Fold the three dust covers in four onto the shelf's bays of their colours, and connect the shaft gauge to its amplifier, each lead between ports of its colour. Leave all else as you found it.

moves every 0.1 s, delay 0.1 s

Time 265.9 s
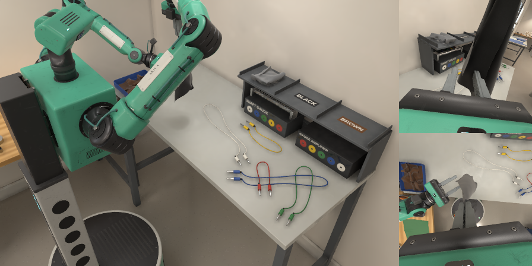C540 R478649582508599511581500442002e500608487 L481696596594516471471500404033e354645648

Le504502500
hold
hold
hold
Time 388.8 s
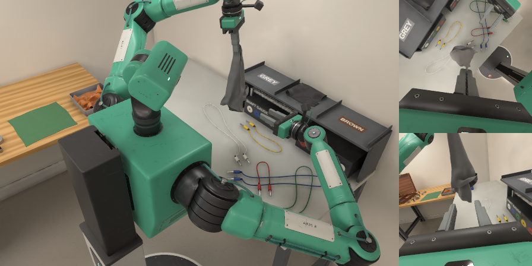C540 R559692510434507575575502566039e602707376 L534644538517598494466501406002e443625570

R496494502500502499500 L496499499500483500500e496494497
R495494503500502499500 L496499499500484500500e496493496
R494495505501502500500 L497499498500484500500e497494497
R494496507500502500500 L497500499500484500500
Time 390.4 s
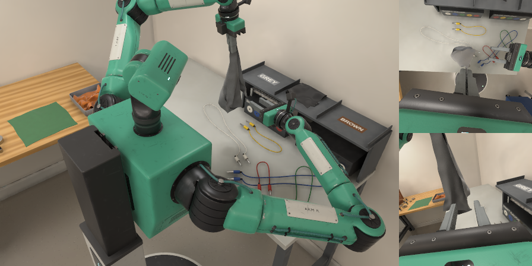C540 R550686521444507583583501556036e605697385 L530644538516598509554500416002e438615564

hold
R498500499
hold
hold
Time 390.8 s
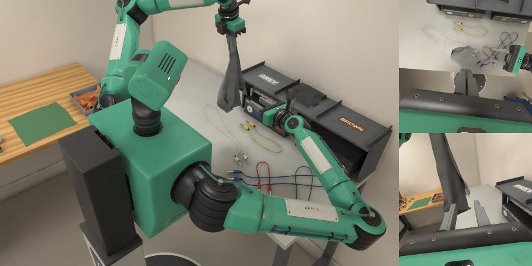C540 R550686521445507583583501555036e606696386 L530644538515598510556499417002e438615564

hold
L498500499
hold
L498499500
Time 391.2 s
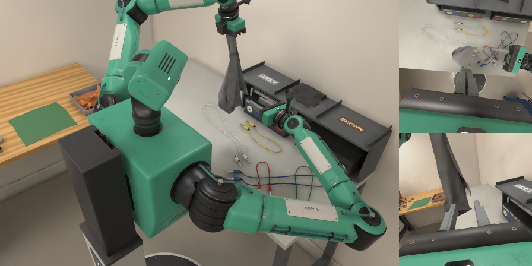C540 R550686521445507583583501555036e606696386 L530644538515598510556499417002e438615564

hold
hold
hold
hold
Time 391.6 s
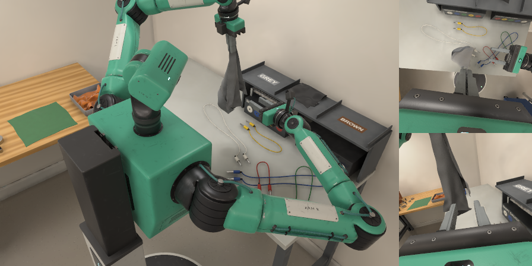C540 R550686521445507583583501555036e606696386 L530644538515598510556499417002e438615564

hold
hold
hold
hold
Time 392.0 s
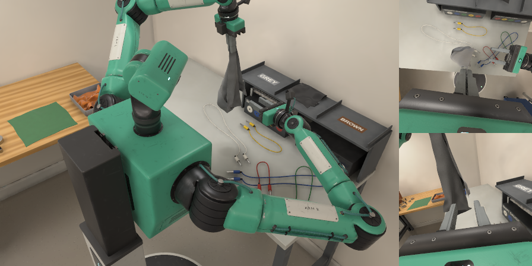C540 R550686521445507583583501555036e606696386 L530644538515598510556499417002e438615564

hold
hold
hold
hold
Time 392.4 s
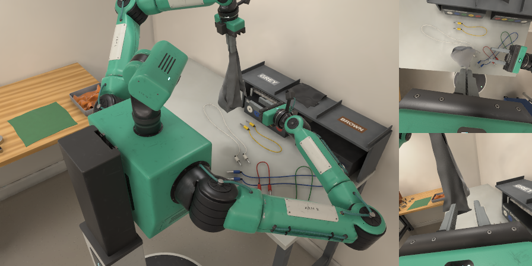C540 R550686521445507583583501555036e606696386 L530644538515598510556499417002e438615564

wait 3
R498499502
R497500505500500500497
R494502510
R492502514
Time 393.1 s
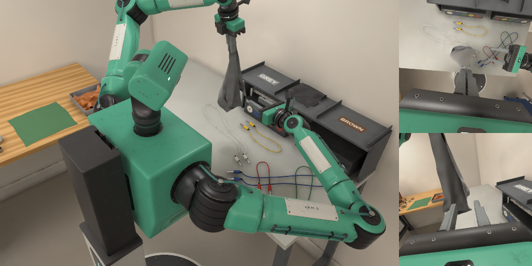C540 R549686522445507583583501556033e606696387 L530644538515598510556500417002e438615564

R491502516
R491502516
R490502516
R489501516500501500497e499495521
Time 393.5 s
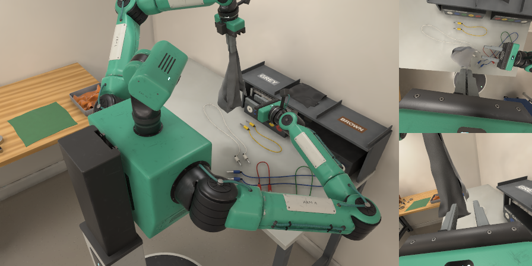C540 R546688529444507583583501556033e605696394 L530644538515598510556500417002e438615564

R489501515e499494519
R489500514500500500500e499494518
R492500510
R494500506
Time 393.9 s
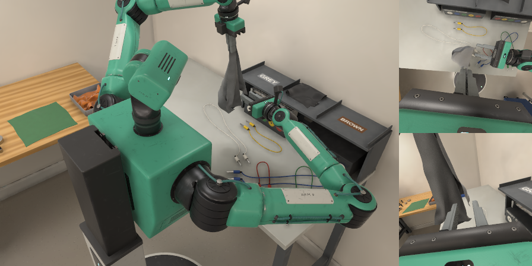C540 R542689536445507583583501555030e605693402 L530644538515598510556499417002e438615564

hold
R499499500
hold
hold
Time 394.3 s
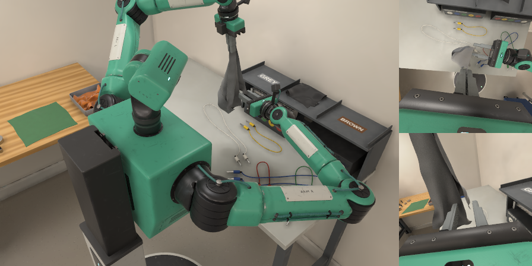C540 R541689537445507583583501555030e605692404 L530644538515598510556499417002e438615564

R497499502500500500492
R495500504500500500484
R496500503
hold
hold
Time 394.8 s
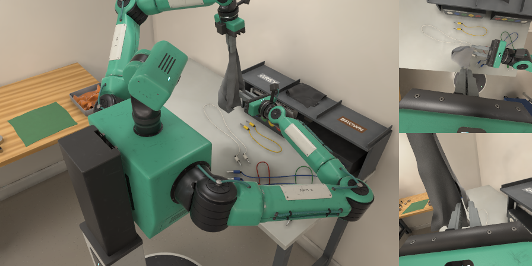C540 R540689539445507583583501555014e605692406 L530644538515598510556499417002e438615564

R499498499500500500486
R499499499
R499499499
hold
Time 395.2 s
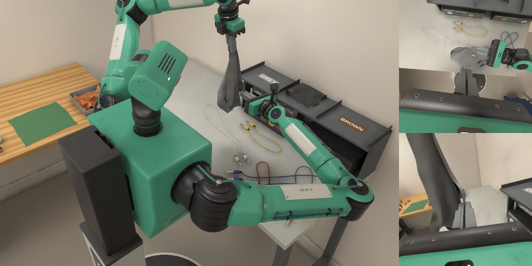C540 R540689539445507583583502555002e605692406 L530644538515598510556499417002e438615564

hold
hold
hold
hold
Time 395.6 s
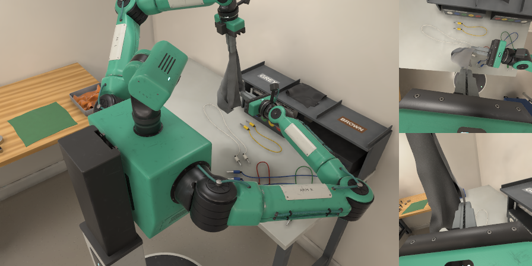C540 R540689539445507583583502555002e605692406 L530644538515598510556499417002e438615564

hold
hold
R501499497500500499500 L499500499500502500500
R502498494499499498500 L499501500500505500500
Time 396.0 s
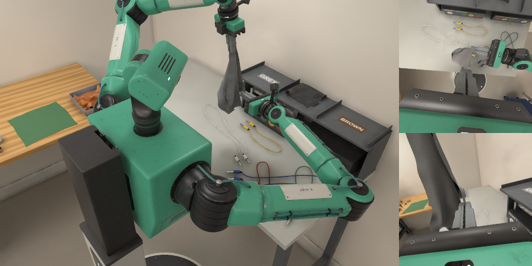C540 R540689539445507583583501555002e605692406 L530644538515598510556499417002e438615564

R505496489497498498500 L499502501500509500500
R507495486496498497500 L499502502500513500500
R509494483495497496500 L499503503500515500500e499507505
R509495482495497496500 L499504504500516500500
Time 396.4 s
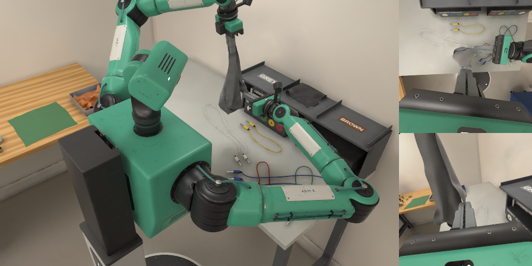C540 R543688534443513581582501557002e606689402 L530645539516598507542499409002e437617566

R508495482495497497500 L499504503500516500500
R508495482495497497500e502489488 L499504503500516500500
R509495482494497496500 L499504503501516500500
R510494482494497495500 L499504503501517500500
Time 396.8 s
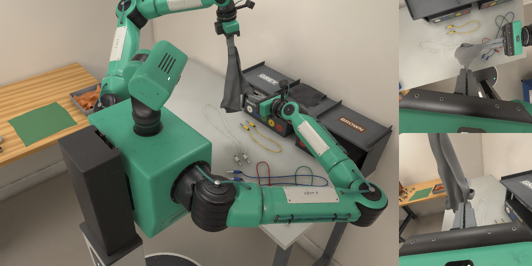C540 R547686527441522577580501561002e607684396 L530647541517598503520500402002e437621568

R509494483494497495500 L498504503500517500500
R508492484493497495500 L498505503500517500500
R507492486490498493500 L498506503500516500500
R506490487488499491500 L498507504500516501500e501508504
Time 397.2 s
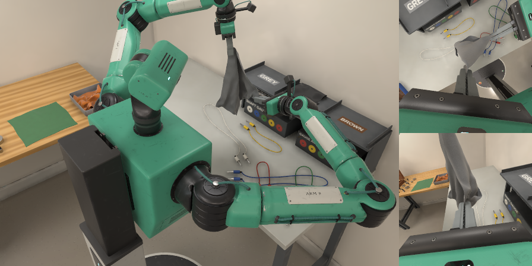C540 R551684520440535572577501563002e608677391 L530650542518598500495500400002e436625571

R505488488488499490500 L498507504500517501500e501507503
R506488487488499490500e497464502 L498508503500517501500
R506489487487499490500 L498508503501516501500
R506488487487500490500 L498508503501516501500
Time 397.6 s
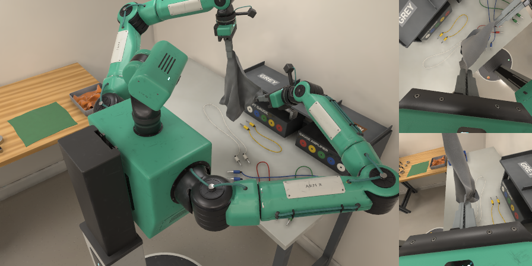C540 R554680515446555564577501564002e607663390 L529653544515599496471500404002e436628572

R506488488487500489500 L498508503500516500500
R506488488487499489500 L498508503500516500500
R505488489487499489500 L498507503501514501500
R503488491487499490500e491472513 L498507502501512501500
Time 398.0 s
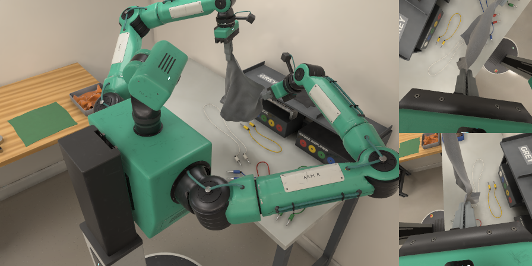C540 R558675510457574551577501564002e605650391 L529657546513599493450501414002e437632574

R502489493487499490500e490472516 L498506502501511501500
R501489494487499490500e489473519 L498507502500510501500
R501488495487500489500e488474520 L498507502500509501500
R502489495487500489500e487475520 L498507501501509500500
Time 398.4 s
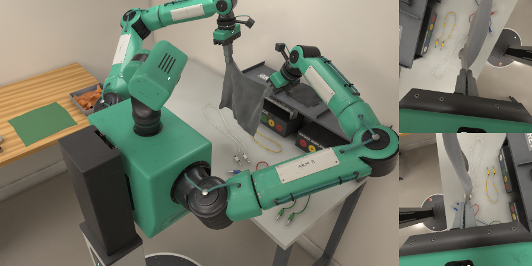C540 R559671508469588536577502564002e601638397 L528660547510599492437500422002e438635575

R502488495487499490500e486477521 L498506501501509500500
R501488495487499490500e485478521 L498506501501509501500
R501489495488499490500e485480520 L499506501501508501500
R501489495489500490500 L499505501501507500500
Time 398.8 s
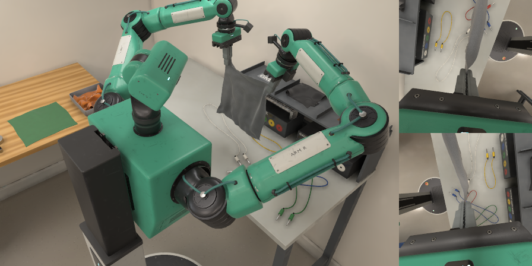C540 R560666506483597518577502564002e595628405 L528663548508599492428500431002e438637576

R501491495492500493500 L499503500501506500500
R500494497495500495500 L498502500500504500500
R501497497497500498500
L500500498500501500500
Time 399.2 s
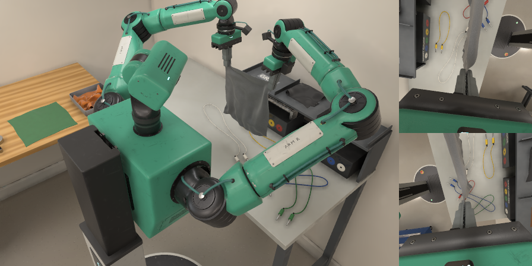C540 R561663505492599508577501563002e590622410 L527665549508599492423501436002e438639577

R500500499500499500500 L500499498
hold
R499499499
hold
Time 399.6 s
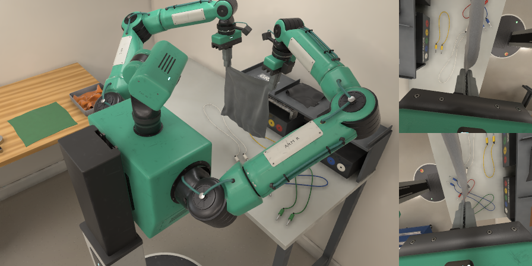C540 R561663505492599507577501564002e590621411 L527665549508599492422501437002e438639577

hold
hold
hold
B500502500
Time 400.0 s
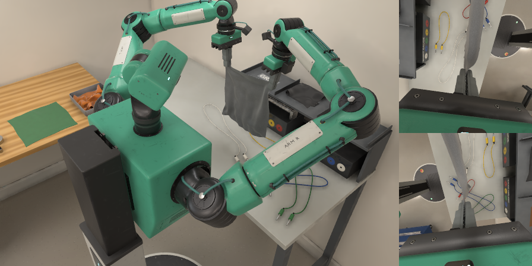C540 R561663505492599507577501564002e590621411 L527665549508599492422501437002e438639577

B499509500
B497519500
L497499501500500500500 B495530500
B494538500
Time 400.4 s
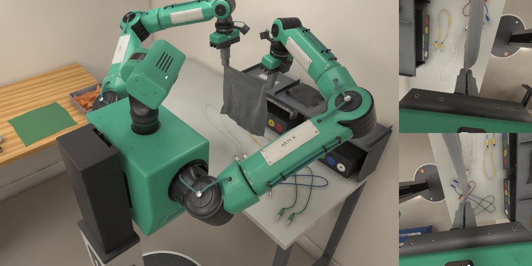C540 R558664508492599508577501564002e587621414 L524665552507599492422501437002e435639579

B493546500
L498500501 B492553500
B491560500
B490565500
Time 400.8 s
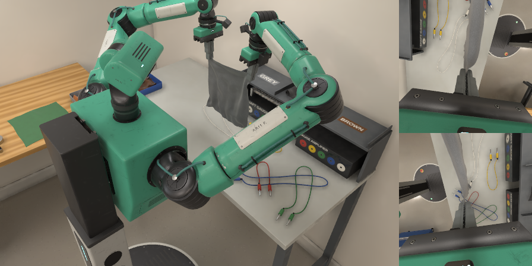C540 R542663522492599507577501564002e573621426 L508665566507599492423501437002e421639592

B489568500
B489569500
B489570500
B489568500
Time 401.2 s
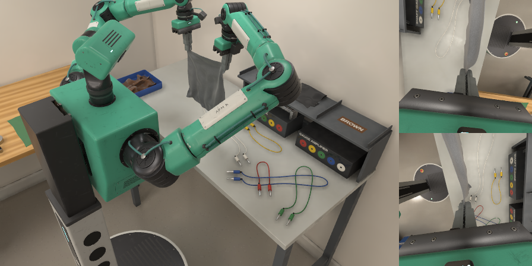C540 R520663541492599507577501564002e551621445 L486665585508599492423501437002e399639611

B489568500
B491563500
B491558500
B492552500
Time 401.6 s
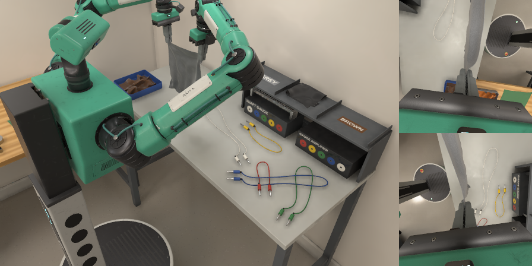C540 R498663560493599507577501564002e530621464 L465665604508599492423501437002e378639630

B493544500
B495536500
B496527500
B497517500
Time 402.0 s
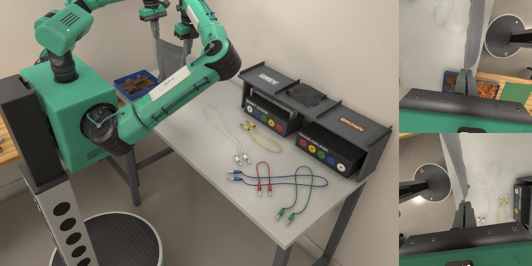C540 R485663572493599507577501564002e515621476 L452665616508599492423501437002e364639642

B498508500
hold
hold
hold
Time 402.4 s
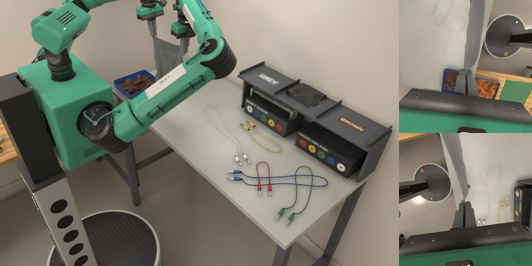C540 R483663574492599507577501564002e512621479 L449665617507599492423501437002e360639645

hold
hold
hold
hold
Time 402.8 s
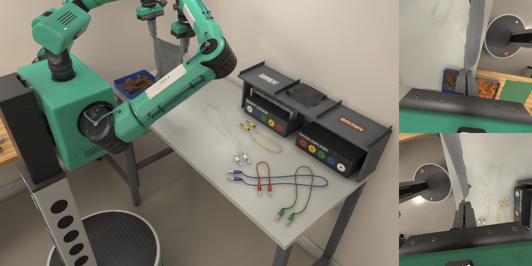C540 R483663574492599507577501564002e512621480 L449665618507599492423501437002e360639646

hold
hold
hold
hold
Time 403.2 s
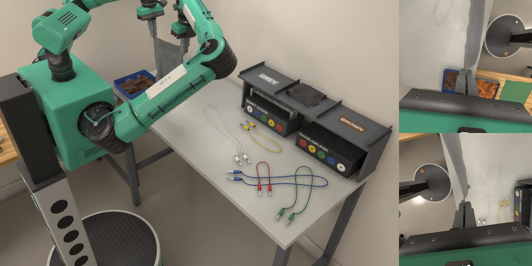C540 R483663574492599507577501564002e512621480 L449665618507599492423501437002e360639645

hold
hold
R499501495500502500500 L503501498500503500500
R498504491499505500500 L507504497501506500500
R498507485499510499500 L513507495501510500500
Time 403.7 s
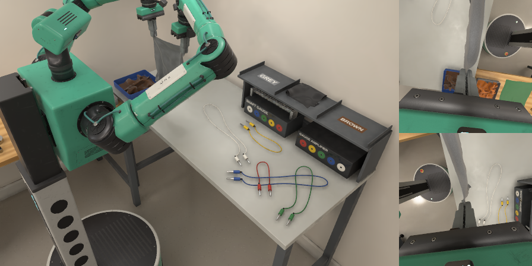C540 R483664573492599507578501563002e512621479 L450665618507599492422501438002e360639645

R497510479499513499500 L518509493501513500500
R497511476498515499500 L522511492501515501500
R496512475498517500500e501496482 L524513491502517501500
R495513476498517500500 L525513490502517500500
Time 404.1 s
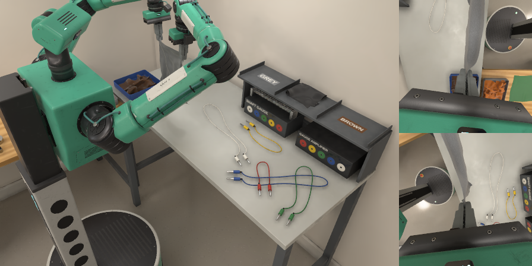C540 R482668566495600507587501549002e513621473 L457670616505600492412500453002e369641645

R494513477498517499500 L525513489502517500500
R493512479498517499500 L525513489502517500500e529503492
R493512480498517500500 L525513489501517500500
R493513480498517500500 L526513487501517499500
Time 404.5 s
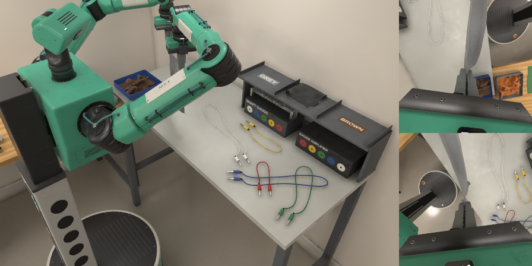C540 R480674557498600506597501525002e513619465 L468676612502600494403500476002e381642642

R493513482498517500500 L526513486502517499500
R492513483498517500500e497496492 L526513485502517499500
R492513484498517500500e496495493 L526513484502517499500
R492512485498517499500 L525513483501517499500
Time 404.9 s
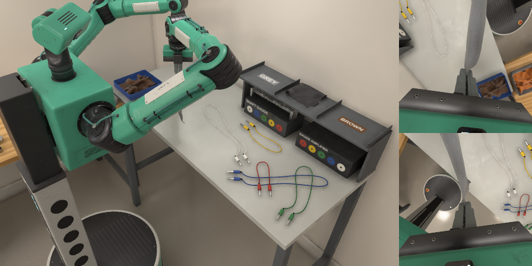C540 R478680549499600504600501500002e512617460 L480681606501600496400501501002e393645638

R492511486499517499500 L526512482500517499500e528505485
R493511488499517499500 L526511481500517499500
R493512489499517499500 L525511480500517498500
R493512491499517499500 L525512479500517498500
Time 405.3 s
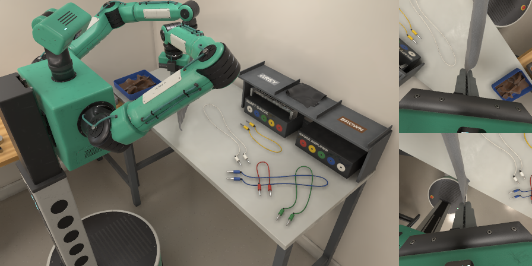C540 R475685543501600502597499475002e511615457 L491687599500600496403501526002e404647632

R493511492499517499500 L525512479500517498500
R494511492499517499500e495494502 L524512477499517498500
R494512493499517499500e494493503 L524511476499517498500
R494511495499517499500 L523511476500517499500e525507477
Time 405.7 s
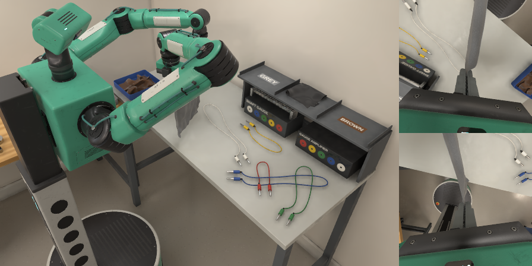C540 R473691540503600501588498452002e509613457 L502692590501600495413503550002e415651625

R495511495499517499500 L522511475500517499500e524506476
R496511496499516499500 L521511475499516498500e523507477
R497511497499515499500 L519510477499515498500
R497507499499511499500 L513507483500511499500
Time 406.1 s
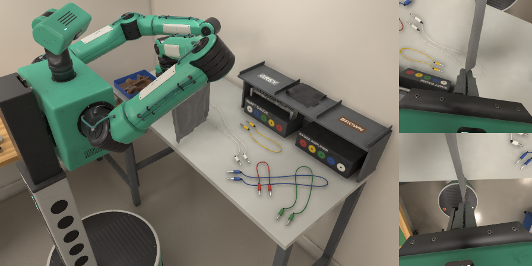C540 R472696537504600498573496432002e507610459 L512698580501600494428505569002e425654615

R497505499499508499500 L508505488500508499500
L503502494
hold
hold
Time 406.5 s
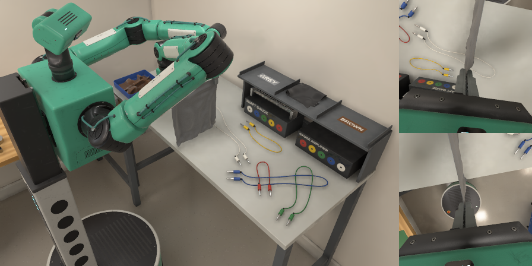C540 R471699537505600497564494423002e506609461 L517700574501600494437505577002e429656610

hold
hold
L498498501
R498499501 L498498502
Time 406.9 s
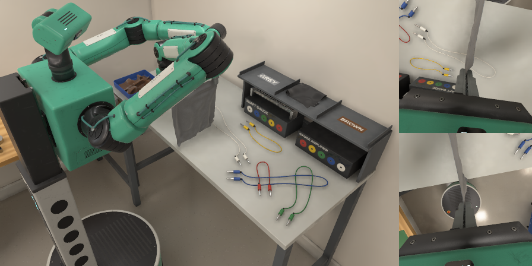C540 R471698537505600497564494424002e506609461 L517700574502600494437506577002e429656610

hold
hold
R498500500 L498499500
hold
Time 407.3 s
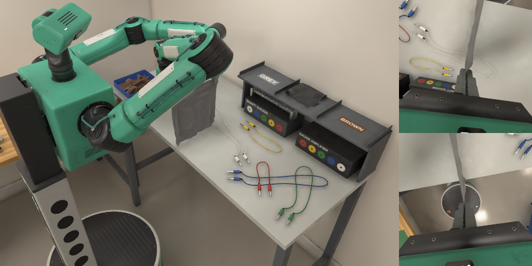C540 R471698537505600497564494424002e506609461 L517700575502600494437506577002e429656610

hold
R496501502500501500500 L496501502500501500500
R494503505501501500500 L494504505
R492507509501500501500 L492508509501500501500
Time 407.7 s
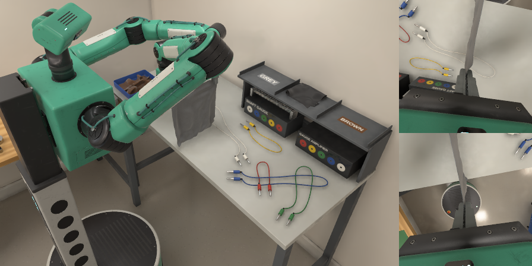C540 R471699537505600497564495423002e506609462 L517700575501600494437505578002e429656611

R489511511501500501500 L490511511
R488513513502500501500 L488513513502500501500
R487513514502500501500 L487513514502500501500
R486513514502500502500 L487513514502500502500e491503510
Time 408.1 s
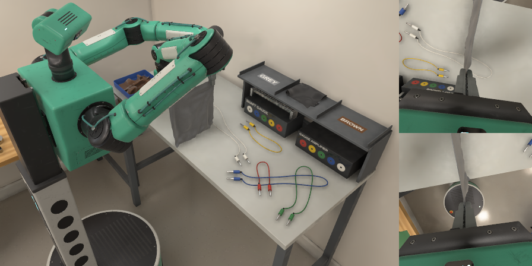C540 R467703542504600499564497423002e506610468 L513705579500600496437503578002e426658615

R486514513 L487513514
R487513514502500501500e497503522 L487512514501500501500
R486512514 L487512515
R486512514501501501500 L486512514501500501500
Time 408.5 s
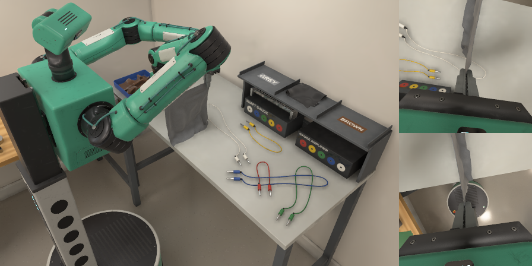C540 R462709548502600501564500423002e505611477 L508711585498600498437500578002e422660620

R486512514501501501500 L486512514
R486512513501500501500 L487512514502501501500
R486511514 L487511515
R485512513501500501500 L486512514
